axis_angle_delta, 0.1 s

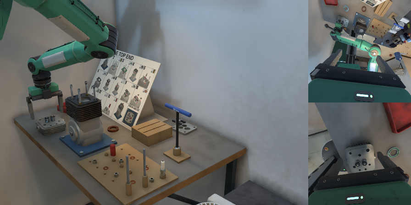R 390 135 57, 0 0 -100, 95 -31 0, 110. L 603 -59 559, -55 -7 -83, -1 -100 9, 110. Base. Camera -347 -987 610, 74 56 -38, 60 -80 -1

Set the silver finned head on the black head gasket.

right position: 0.0 0.1 -1.9; rotation: 0.32 -0.82 0.47 0.1
left position: 0.0 0.0 0.0; rotation: 1.00 0.00 0.04 0.1
base: 0.0 0.0 0.0
